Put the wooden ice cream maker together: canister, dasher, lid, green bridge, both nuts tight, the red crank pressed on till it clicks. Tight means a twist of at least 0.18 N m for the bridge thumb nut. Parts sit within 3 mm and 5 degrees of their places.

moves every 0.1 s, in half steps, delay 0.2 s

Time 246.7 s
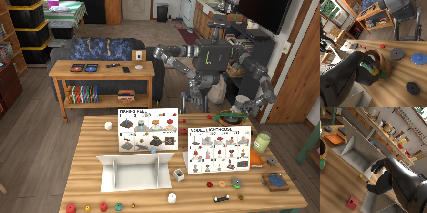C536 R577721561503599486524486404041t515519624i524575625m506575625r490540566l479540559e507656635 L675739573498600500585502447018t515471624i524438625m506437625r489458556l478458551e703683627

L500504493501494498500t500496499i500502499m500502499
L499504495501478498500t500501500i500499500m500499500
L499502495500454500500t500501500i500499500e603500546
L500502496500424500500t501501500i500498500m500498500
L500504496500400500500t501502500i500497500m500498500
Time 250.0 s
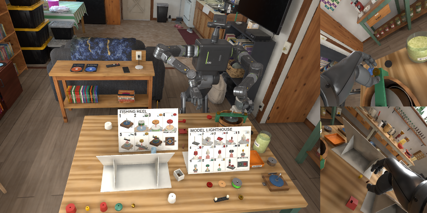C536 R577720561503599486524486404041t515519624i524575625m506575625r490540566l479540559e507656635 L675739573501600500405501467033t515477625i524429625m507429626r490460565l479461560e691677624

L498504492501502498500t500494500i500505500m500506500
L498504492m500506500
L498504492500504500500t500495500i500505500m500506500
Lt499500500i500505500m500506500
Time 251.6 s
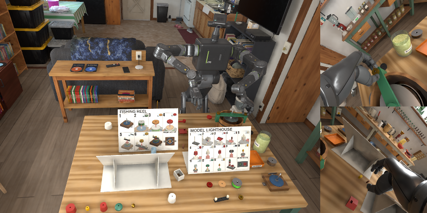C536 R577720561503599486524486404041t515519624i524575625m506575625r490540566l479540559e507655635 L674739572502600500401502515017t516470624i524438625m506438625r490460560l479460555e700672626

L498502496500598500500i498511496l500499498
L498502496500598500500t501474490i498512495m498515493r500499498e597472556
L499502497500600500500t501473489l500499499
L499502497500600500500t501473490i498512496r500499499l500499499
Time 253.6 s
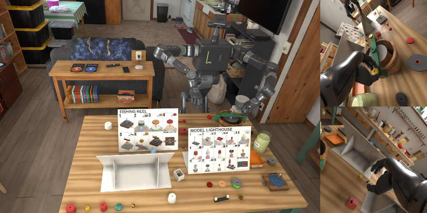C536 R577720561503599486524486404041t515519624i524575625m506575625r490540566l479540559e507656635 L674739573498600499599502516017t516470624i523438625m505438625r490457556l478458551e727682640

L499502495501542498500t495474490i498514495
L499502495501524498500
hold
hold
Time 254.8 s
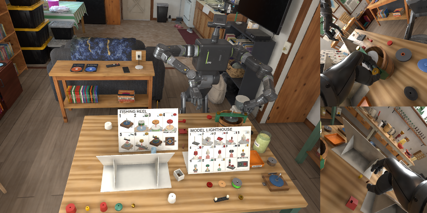C536 R577720561503599486524486404041t515519624i524575625m506575625r490540566l479540559e507656635 L674739573498600500596502471019t519472625i523437626m505438626r490457556l478458551e713683632

L499502495t498506500i500494500m500493500r500501502l500501501
L499498495t497509500i500490500m501488499r500501504l500501504
L499488495t497507500i500492500m501491500l500501503
L500470493m501495500r500501506l501501505
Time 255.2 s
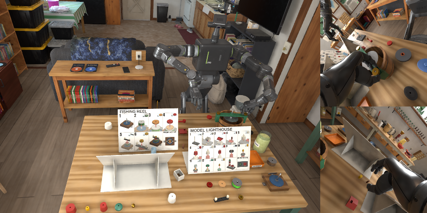C536 R577720561503599486524486404041t515519624i524575625m506575625r490540566l479540559e507656635 L675739573498600500595502470029t518476625i523432626m505432626r490458557l478459551e713683632

L498452492r500500504e538466518
L498446492t499500500r500500503l500500503
L499450495r500500502l500500502
L499470495
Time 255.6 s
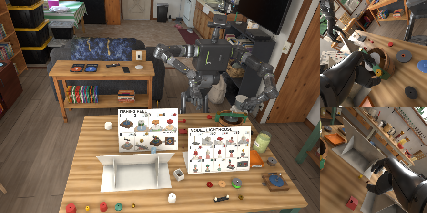C536 R577721561503599486524486404041t515519624i524575625m506575625r490540566l479540559e507656635 L675732573498600500595502470041t516481625i523425626m506425626r490459563l479460557e714680632

Lr500500502
Lr500501501l501500501
Lr500501501
Rm500499500 Ll500501501
R496510502502502501500t500503500i500499500m500498500
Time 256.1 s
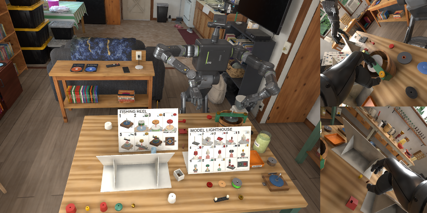C536 R577720561503599486524486404041t515519624i524575625m506575625r490540566l479540559e507656635 L674726573498600500595502470041t515481625i523425626m506425626r490459565l479460559e715676632

R497522510502506501500t500507499i500497500m500496499r500500498l500500498
R492542525503512499500t500502500i500499500m500499500r499500500l500499500
R488564539504518500500t500498500m500501500r500500501
R482584552504524500500r500500501l500500501
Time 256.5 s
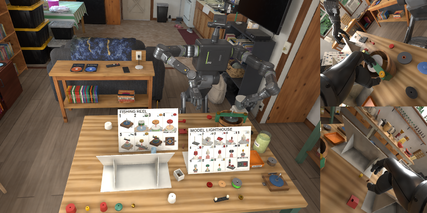C536 R577723563503599487522486403035t515523624i524573625m506572625r490540565l479540558e506656635 L674726573498600500595502470041t515481625i523425626m506425626r490460566l478461560e715676632

R483594560504526500500e501532494
R482598561505528499500
R482598564505528499500
R481598563507528500500e503558495
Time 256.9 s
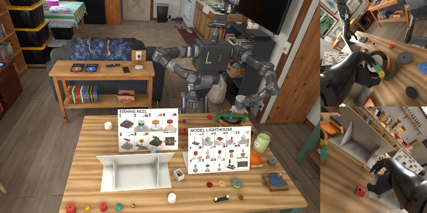C536 R574738574501599489507489401039t515520624i524574625m506574625r490540566l479539559e505663636 L674726573498600500595502470041t515481625i523425626m506425626r490460566l478461560e715676632

R481598563504528500500
R479598562504528500500
R481600563503526499500
R482596561503526499500
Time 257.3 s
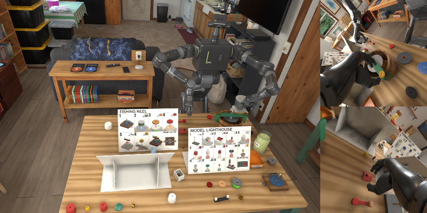C536 R570756587499600492488492401039t515520624i524574625m506574625r490540566l479539559e505673635 L674726573498600500595502470041t515481625i523425626m506425626r490460566l478461560e714676631

R483592560503524499500e523554486
R484576549503520499500
R486556534503514499500
R491534518
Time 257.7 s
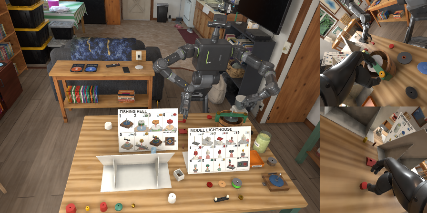C536 R567773599498600494471494404039t515520624i524574625m506574625r490540566l479539559e507684634 L674726573498600500595502470041t515481625i523425626m506425626r490460566l478461560e714676631

R496516507502504501500
hold
R499504497
hold
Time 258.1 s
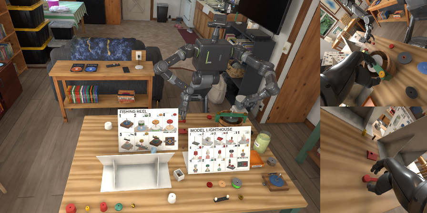C536 R566778603498600495467494406039t515520624i524574625m506574625r490540566l479539559e508688634 L674726573498600500595502470041t515481625i523425626m506425626r490460566l478461560e714676631

R498506496
R501516494
R507526492
R507536492
R504540493
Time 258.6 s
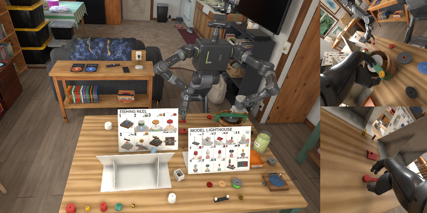C536 R566779602498600495466494406039t515520624i524574625m506574625r490540566l479539559e509689634 L674726573498600500595502470041t515481625i523425626m506425626r490460566l478461560e714676631

R501536494e520518486
R500528496e516514489
R499516497e511506490
hold
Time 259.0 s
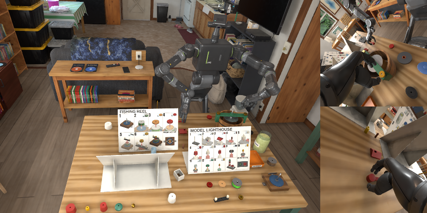C536 R567785602498600495467495406039t515520624i524574625m506574625r490540566l479539559e512693632 L674726573498600500595502470041t515481625i523425626m506425626r490460566l478461560e714676631

hold
hold
Rt500503500i500497500m500497500 L490498489500494500500
Rt500505500i500496500m500495500 L482492484498486499500
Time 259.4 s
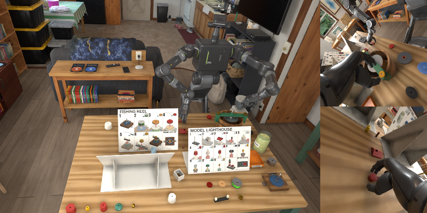C536 R567787602498600495467495406039t515520624i524574625m506574625r490540566l479539559e513693631 L674726573498600500595502470041t515481625i523425626m506425626r490460566l478461560e714676631

Ri500496500m500495500 L466480475499476497500
Rt500504500i500496500m500495500 L453472469499468497500
Rt500503500i500496500m500495500 L441466462499462497500
Rt500503500i500496500m500495500 L436464459498460499500
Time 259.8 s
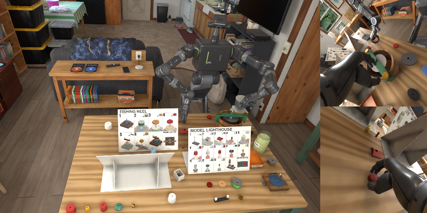C536 R567787602498600495467494406030t515524624i524570625m506569625r490540566l479539559e513693631 L671723570499600500598501481041t515481625i523425626m506425626r490460566l478461560e715675631

Rt500503500i500496500m500495500 L436462454497458498500
Rt500499500i500496500m500500499 L440462452497458498500e508464502
Ri500496500m500500499 L445464448499458497500
Ri500496500 L452466440498458499500
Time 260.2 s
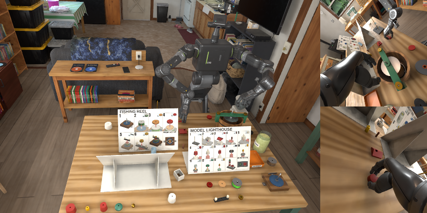C536 R567787601498600495466494406024t515526624i524564625m506565626r490540566l479539559e513693631 L659716564501600498600499508041t515481625i523425626m506425626r490460566l478461560e711672630

Ri500495500 L463470433498458499500
Ri500495500 L479476427497458498500
R499502497t500507499i499498499m500498499 L507488427499456497500
R499498497t501512498i499498499m500496499r500500497l501500497 L530500434499456497500
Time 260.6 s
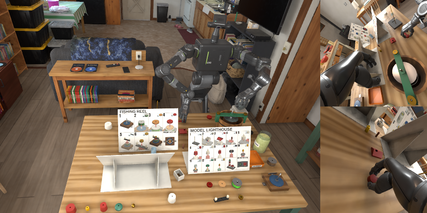C536 R567787602498600495467494406023t515524624i524560626m506565625r490540566l479539559e513693631 L651709554502600498594498535041t515481625i523425626m506425626r490460566l478461560e703666627

R499486497 L555512447498458499500
R499472497t501510498i499495498m500495499r500500497 L568522461498458499500e572486525
R509452494t501511497i499493498m499493498r500500497l501500498 L578530475498458499500e589490531
R520438486t501514496i499492497m499492497l501500498 L579530485498458499500e592488533
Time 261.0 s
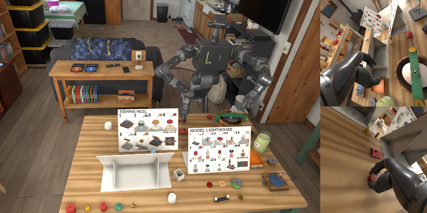C536 R567785601498600495467494406020t515528624i524561626m507565625r490540563l479539557e513693631 L657709544504600499580498559041t515481625i523425626m506425626r490460566l478461560e698664625

R538428476r500500497l500500498 L579532494498458499500e598490543
R554422469t501515496i498492497m500492497r500500497l500500498 L578532498500458500500e591484543
R569418467i498493498l500500498 L580534504500458500500
R574416467 L580534506500458500500
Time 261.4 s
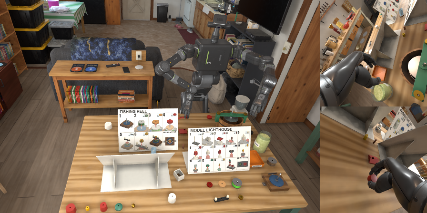C536 R572772599498600495466494406019t515528624i524559625m506564625r490540560l479539554e512687630 L673714542505600499561498580041t515481625i523425626m506425626r490460566l478461560e709664629

R577418469r500501498l500501498e565468446 L579532513497458501500
R579420470e574462444 L578532517497458501500
R581422470 L579532520497458501500
R582424468r499501499l500501499 L580532523497456501500
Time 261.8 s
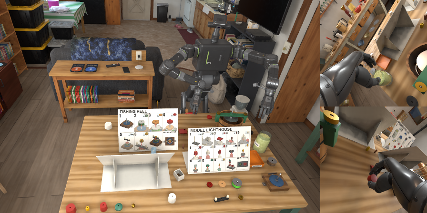C536 R587756593498600495467494406019t515528624i523560625m506564625r490540558l479540552e519682623 L688720545504600499536499593041t515481625i523425626m506425626r490460566l478461560e720662635

R584426469 L579532527497456501500
R584426469 L577530530496458502500
R589430469t500514496r500502499l500501500e599462460 L578528533496458502500e562488561
R590434468e605462465 L578530538495458501500
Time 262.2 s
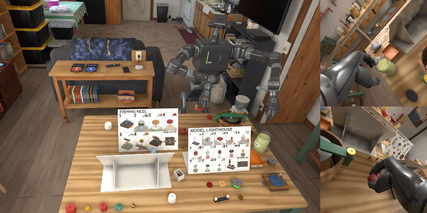C536 R603741588498600495467494406019t515528624i523560625m506564625r490541556l478541551e531676615 L703726551504600498509501600041t515481625i523425626m506425626r490460566l478461560e729660642

R595440466e612462470 L576530541496458500500
R596446465e613470475 L576528544496458500500
R600460462e621476482 L581530551496458500500
R601470461 L586528559493462500500
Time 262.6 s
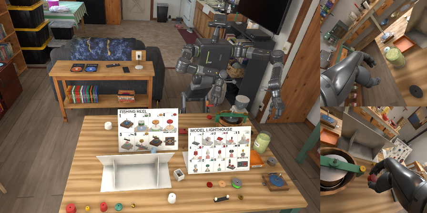C536 R621728583498600495467494406019t515528624i523560625m506564625r490543556l478542551e547669609 L718731558503600495482505598041t515481625i523425626m506425626r490460566l478461560e737658650

R599490460 L587530569494468499500
R592506460t500516496i499492498m500492497 L586530573494476499500
R569518467t501518495i499491497m500491496 L581526575494488499500e565536621
R543520475t501520494i499490497m500489496 L575524573494496499500
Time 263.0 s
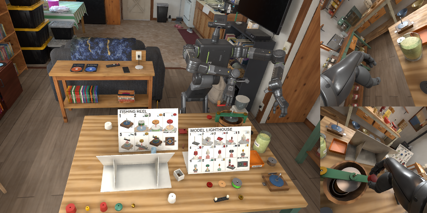C536 R640723576498600495467495406019t515528624i523560625m506564625r490543556l478542551e566667607 L735736571505600492459509591041t515481625i523425626m506425626r490460566l478461560e746661661

R518514485t501521493 L558516559
R504510493t501518495i498492497m499490496 L537512539497502498500
Rt501514496i498494498m499492497 L516508517
hold
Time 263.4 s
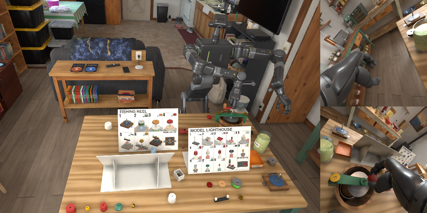C536 R649725572498600495467495406018t515528624i525559625m507564625r490543556l478542551e576669607 L749740584506599488456513589041t515481625i523425626m506425626r490460566l478461560e754667677

hold
hold
hold
hold
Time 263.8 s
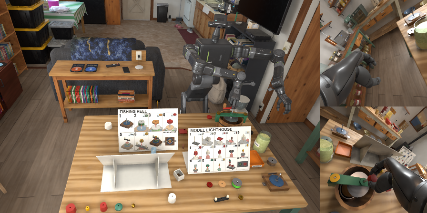C536 R648725572498600495467495406019t515528624i524559625m506564625r490543556l478542551e576669607 L750740585506599487457514589041t515481625i523425626m506425626r490460566l478461560e756667681

hold
L498502499
R498502496
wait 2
R501506498
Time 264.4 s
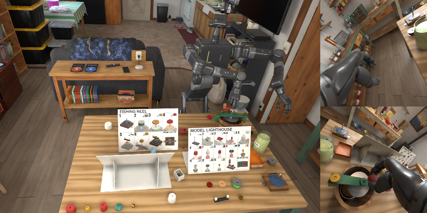C536 R648725572498600495467494406019t515528624i524559625m506564625r490543556l478542551e576669607 L750740586506599487457514589041t515481625i523425626m506425626r490460566l478461560e756667681

R502512497501500503500
R505518499500500504500
R507522497501500505500 L499502497
R508522498501500505500
R507518497
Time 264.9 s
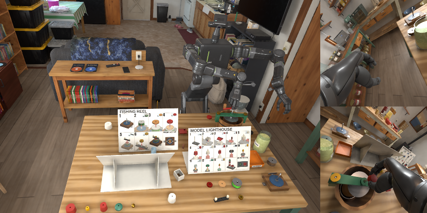C536 R649727572496600495467494406019t515528624i524559625m506564625r490543556l478542551e578670607 L750740586506599487457514589041t515481625i523425626m506425626r490460566l478461560e756667681

R502514497
R498510496
R493508496
R493508496
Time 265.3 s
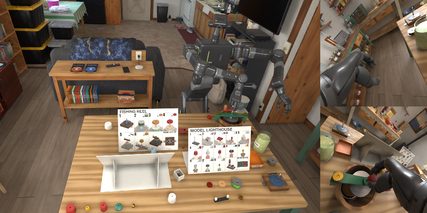C536 R650730572494600495467494406019t515528624i524559625m506564625r490543556l478542551e581672608 L750740586506599487457514589041t515481625i523425626m506425626r490460566l478461560e756667681

hold
R498508496
R499508497
R499510497
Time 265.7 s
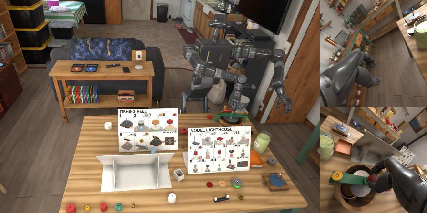C536 R650731572494600495467494406019t515528624i524559625m506564625r490543556l478542551e580672608 L750740586506599487457514589041t515481625i523425626m506425626r490460566l478461560e756667681

R499508497m500491496
hold
hold
hold
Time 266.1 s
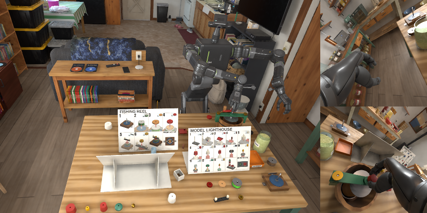C536 R650732572494600495467493406019t515528624i524559625m506564625r490543556l478542551e580673608 L750740586506599487457514589041t515481625i523425626m506425626r490460566l478461560e756667681

R499506497
R499508497
R499512497
R498514496
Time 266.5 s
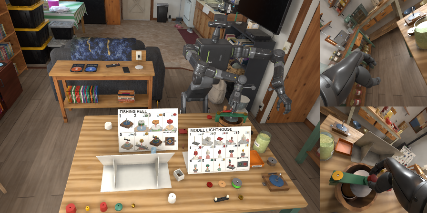C536 R650732572494600495467493406019t515527624i524559625m506563625r490543556l478542551e580673608 L750740586506599487457514589041t515481625i523425626m506425626r490460566l478461560e756667681

R498516496
R498516496
R498514499t501516496
R498516499t501518495i499492497m499490496e530496504
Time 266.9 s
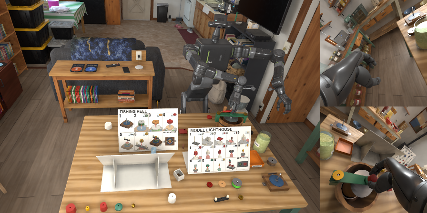C536 R650734572494600495467493406019t515527624i524559625m506563625r490543556l478542551e581674608 L750740586506599487457514589041t515481625i523425626m506425626r490460566l478461560e756667681

Rt502520494m499489495
Rt502521494i498491497
Ri498492497
hold
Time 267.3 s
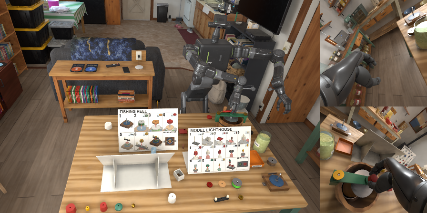C536 R650734572494600495467493406018t515528624i524558625m506563624r490543556l478542551e581674608 L750740586506599487457514589041t515481625i523425626m506425626r490460566l478461560e756668681

hold
R497510498
R497504498
R497498498
R497490498
R498482496t501517495i499493497m500490496
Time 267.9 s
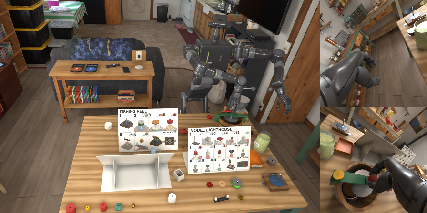C536 R650734572494600495467494406018t515528624i524558625m506563624r490543556l478542551e581673608 L750740586506599487457514589041t515481625i523425626m506425626r490460566l478461560e756668681

R498478496t501514496i499494498m500492497
R499482497
R499488497t500515496m500491496
R499492497t500517495i498492497m500490495
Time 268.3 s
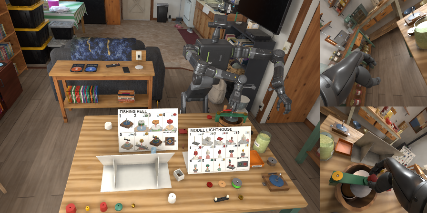C536 R650731572494600495467494406018t515528624i524559625m506564625r490543556l478542551e580672608 L750740586506599487457514589041t515481625i523425626m506425626r490460566l478461560e756668681

Rt501519494i498491497m500489495
Rt501520494m499488495
Rt500514496i499494498m499492497
hold
